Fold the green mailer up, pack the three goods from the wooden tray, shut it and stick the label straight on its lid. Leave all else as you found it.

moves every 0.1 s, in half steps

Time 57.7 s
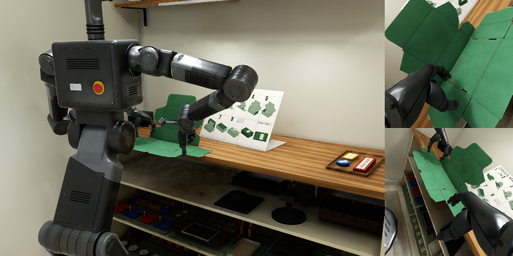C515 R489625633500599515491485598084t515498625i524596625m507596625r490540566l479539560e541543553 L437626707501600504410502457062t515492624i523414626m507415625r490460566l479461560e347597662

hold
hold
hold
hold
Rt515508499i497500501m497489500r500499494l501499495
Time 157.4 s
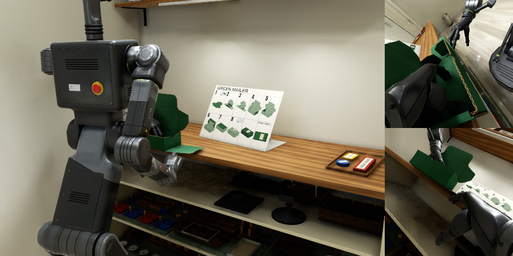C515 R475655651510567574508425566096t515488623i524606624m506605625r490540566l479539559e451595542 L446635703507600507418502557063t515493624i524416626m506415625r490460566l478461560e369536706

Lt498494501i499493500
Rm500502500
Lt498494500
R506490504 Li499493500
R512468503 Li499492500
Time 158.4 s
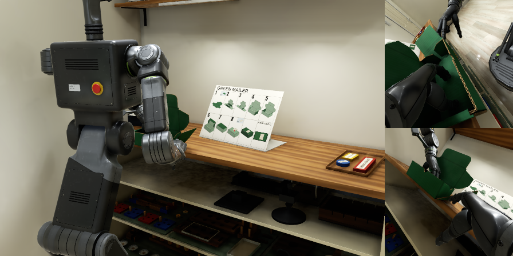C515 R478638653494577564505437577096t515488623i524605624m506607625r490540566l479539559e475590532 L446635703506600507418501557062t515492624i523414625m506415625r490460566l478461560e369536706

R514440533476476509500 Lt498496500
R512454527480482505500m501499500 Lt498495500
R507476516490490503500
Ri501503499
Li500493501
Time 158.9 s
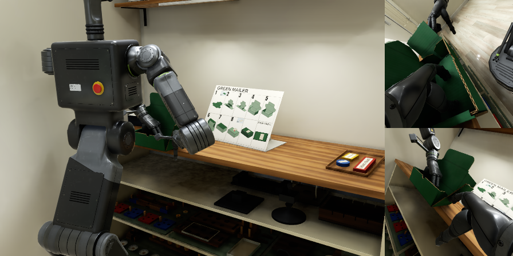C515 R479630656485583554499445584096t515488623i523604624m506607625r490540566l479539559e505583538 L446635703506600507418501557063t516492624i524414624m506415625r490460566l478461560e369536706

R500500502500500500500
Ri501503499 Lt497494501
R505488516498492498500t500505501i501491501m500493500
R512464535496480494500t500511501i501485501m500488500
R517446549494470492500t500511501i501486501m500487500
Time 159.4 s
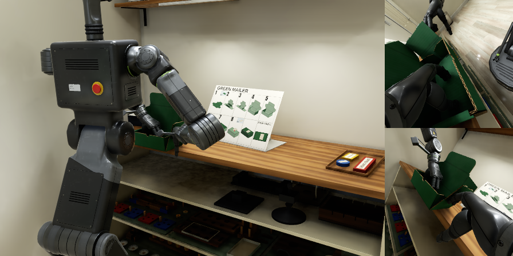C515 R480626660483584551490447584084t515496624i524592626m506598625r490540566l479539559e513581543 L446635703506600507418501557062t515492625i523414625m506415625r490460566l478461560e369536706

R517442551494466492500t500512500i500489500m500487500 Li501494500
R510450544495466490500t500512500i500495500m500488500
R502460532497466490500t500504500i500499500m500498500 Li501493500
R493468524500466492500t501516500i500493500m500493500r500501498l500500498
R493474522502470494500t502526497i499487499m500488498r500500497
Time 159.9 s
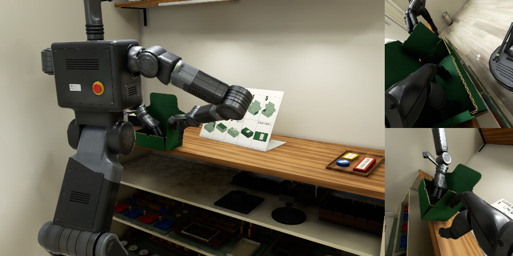C515 R481616668477587544465451579061t515508625i523582626m506587625r490540566l479539559e539561565 L446635703506600507418501557062t516492625i524415625m506415625r490460566l478461560e369536706

R493478522502474494500t502526496m500486498r500500497l501500497 Lt496494500
R491482523502474494500t500491500i501507500m500503501r500500501l500500502
R487486525504472496500m500510502r500500502l500500502
R485488527506470496500m500512502
R480494531506470496500t499493500i500505500m500504500r500500501 Lt496494499
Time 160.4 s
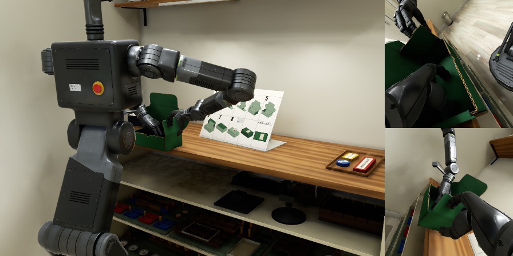C515 R477611673470587540443450565058t515511624i524581625m506586626r490540566l479539559e546549581 L446635703506600507418501557062t515492625i524415625m506415625r490460566l478461560e369536706

R470502538506468496500i500505500m500499500
R464512542506472498500m500498500
R462522540504480500500i501506500
R466530534502490500500
R471532528500496498500i501504500
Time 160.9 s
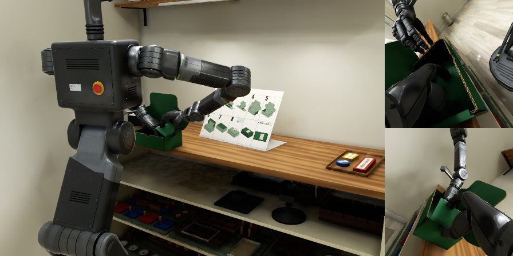C515 R469616682465585538432449552061t515510624i524586625m506584625r490540566l479539559e545548599 L446635703507600507418502557061t514491624i524414625m506415625r490460566l478461560e369536706

R477528523494498492500i500502500
R483520517485500483500i499500500 Lt498496501
R485516517479500473500t501504501i499500500
R485514515476500469500t501510501i500497500m500497500r500500499
R489512513479500473500t501513500i500496500m500496499r500500498l500500498
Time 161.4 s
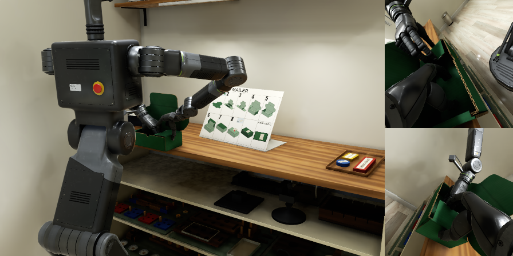C515 R466620684479594527425467557068t514502624i523587625m506583625r490540566l479539559e542540615 L447635703506600507418501557061t514491625i524416625m506415625r490460566l478461560e369536706

R494508508487500485500r500500497 Lt499496500i500491500
R498504506496500494500l501501498
Rt501515500i500499500m500498500r500501498l501501498 Lt500497500
Rt501515500i500498500m500497500r500501498l501501498
R496500506500500500500t501516500r500500497l500500498
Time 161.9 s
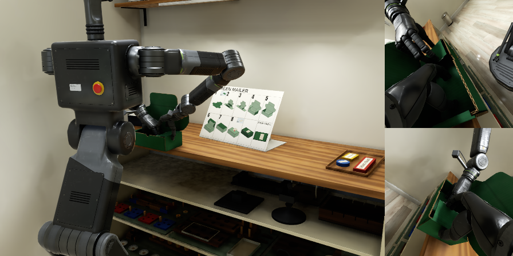C515 R466621684486597521423476559062t515504624i523582625m506581625r490541562l479540556e540534621 L446635703506600507418501557061t514491624i524415625m506415625r490460566l478461560e369536706

R500504502494500492500t501517500i500498500m500497500r500501498l500500498 Lt500497500
R504508500485498481500t501518500i500498500m500497500 Li500491500
R510510497481498475500t501518499i500498500m500496499 Lt500498500
R514512495479498473500t501519498i500494499m500493499 Lt501498500
R516512495485500481500t501518498i500492500m500491499r500500499 Li500491500
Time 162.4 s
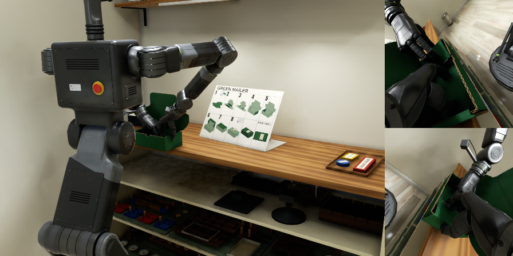C515 R469623683501599510420495559047t516517624i523580625m506578624r490541560l479540554e533522633 L446635703507600507418501557061t514490624i524415625m506415625r490460566l478461560e369536706

R516510493t501517497i499491499m500490499
R516510493t500515497i499492499m500490498
R516512493t500515497i499492499m500490498 Lt501500501
R514514493t500513497i500492499m499490498l500501499 Lt501500501
R512514493t500511498i500492499m499490498r499501499 Lt501500501
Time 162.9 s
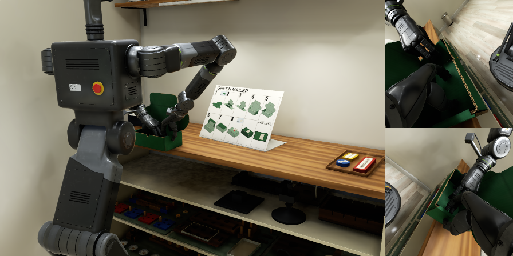C515 R472626680505600507420500560019t516534621i523568624m506567623r490541559l479541553e532520634 L446635703507600507418501557061t514491624i524414626m506415625r490460566l478461560e369536706

R508512496t500511497i500491498m499490498 Lt501501501
Rt501511497i499491498m500490498
Rt501512497i499492498m500491498r500500499 Lt501501500
Rt501514496i499492498m500490497l500500499 Li500494500
Rt501516495i499491498m500489497r500500499 Lt501497500i499500500m500502500r500500499l501500499
Rt501518494i499490498m500487496r500501499 Lt501493500i500504500m500504500r500500497l501500497
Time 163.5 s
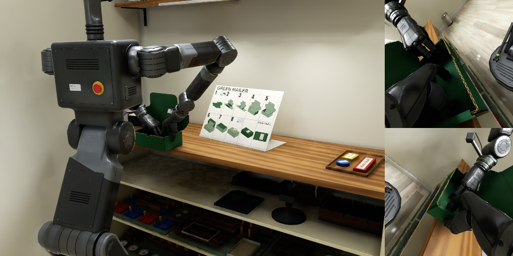C515 R473626680505600507420500560013t516536622i523563624m506563624r490542558l478541552e533521633 L447635703507600507418501557062t515491624i524414626m506415626r490460566l478461560e369536706

R504506500t502519493i499489497m500486495r500501499 Lt501494500i500503500m500503500
R504504500t502521492i499488496m499485494r500501499l500501499 Lt501496500m500500499r500500497l500500497
R504500500 Lt501497500i500502500r500499498
R504496500 Lt501498500m500498500l500499499
Lr500499500
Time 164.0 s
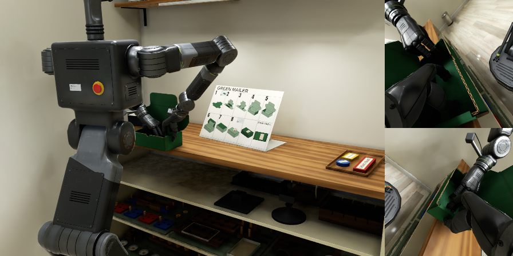C515 R473626680505600507420500560010t516537622i523562624m506561624r490543557l478542551e533520633 L447635703506600507418501557061t515492624i524414625m506417625r490460562l479461556e369536706

Rt501522491i499488496m500485494r500500499 Lr500500501l500500501
R500496504 Lt500498500i500501500m500499500r500500502
Li500500501l500501502
Rt501522491i498490497m498486494
Lr500500501
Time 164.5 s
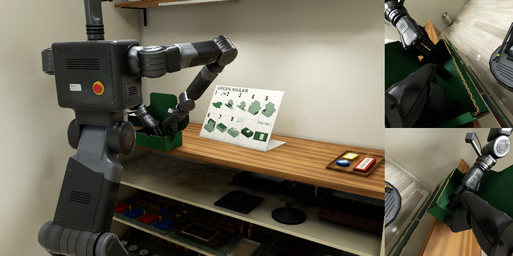C515 R473626680505600507420500560004t516539623i523558624m506558624r490543556l478542551e533520633 L447635703507600507418501557063t515493624i524415625m506415625r490459564l478461558e369536706

Rt501523490i498489497m498485493
hold
R500500504t501521490i499491496m500487493 Lr500500501
R502508502504500506500t501518492i499493497m500489494 Ll501500501
R504516500509500512500t500515494i500495498m500490495
R506524498509500514500t500514495i500497499m499492496
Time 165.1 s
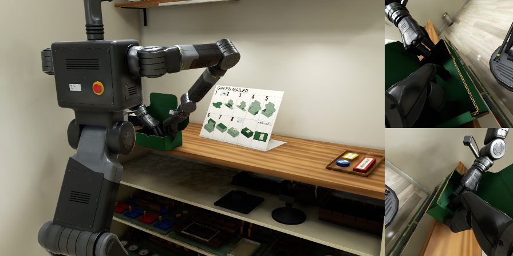C515 R473626680500599511420493559004t516538623i523557624m507557624r490543556l478542551e535524629 L447635703507599507418502557063t514493624i524415625m506415625r490460565l479461559e369536706

R506530498507500510500t500512496m499492497
R506532498504500506500t500511496i499498499m499493497
R504530498
R504530496500502502500t502511496i499497499m500494498 Lt501498501
R504536496
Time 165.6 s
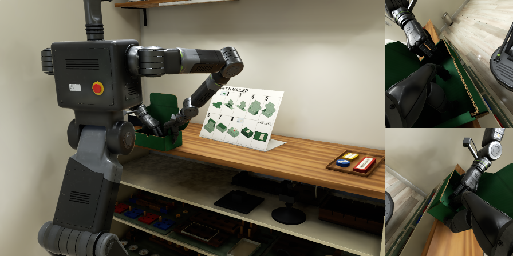C515 R473629680496599516420487559005t515537623i523557624m506557624r490544556l478542551e539531624 L447635703507599507418502557063t514493624i524415625m506415625r490459565l479461559e369536706

Rt502511497
R506534496
hold
Rm499496499
R506534494494502502500
R506530496t502517494i500495499m499493497 L494516500
R506524496t502519493i499494498m499492496 L496494498
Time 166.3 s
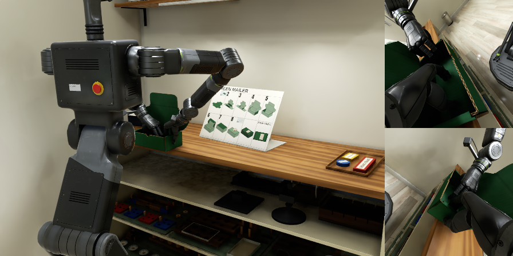C515 R473629680496599517420487558005t515536623i523556624m506556624r490544555l478542551e539532623 L447635703507599508418501557062t514491625i523414625m506415625r490459565l479461559e369536706

R504518498 L498466498498498502500
R504512498494502500500t502519493m500492496 L500436498498494500500t501499500i500501500
R504506498494502500500 L494418500496488498500t500501500m500499500r500500501l500500501
R500498500500500500500 L500498500500500500500
Li500499500
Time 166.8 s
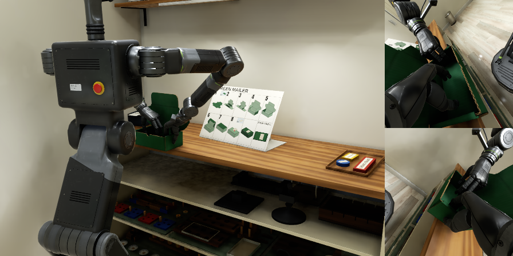C515 R473629680497599516420488558005t515538623i523557624m507557624r490543556l478542551e539531624 L446628703506600507417501555062t515491625i523415626m506414625r490460566l479461560e367526707

hold
hold
hold
L494490496500498500500
R496498494496500500500 L484442499496490496500
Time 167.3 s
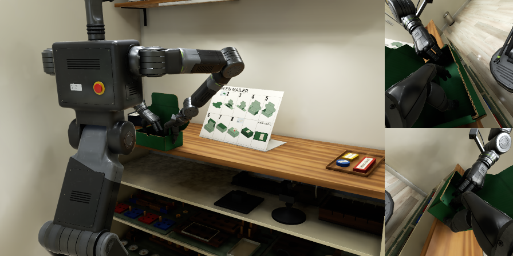C515 R473629680497599515420488558005t515538623i523557624m507557624r490543556l478542551e539531623 L446627703506600506416501555062t515492625i524414626m506414625r490459566l479461560e368529706

R498498494494502500500 L474394503492480494500
R500496500 L470394506492470492500
R507498510 L472424506492464494500
R511498515 L474446507492462494500
R513500517 L478452509492464496500
